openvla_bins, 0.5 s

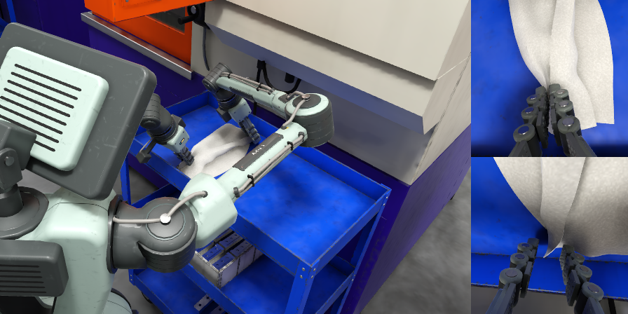R 46 -67 1251, 37 53 76, -53 -55 65, 29. L -130 4 1135, 22 42 88, 83 39 -40, 3. Camera 1450, 10 -80 -60

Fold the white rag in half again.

129 130 131 128 128 128 0 128 128 128 128 128 128 12
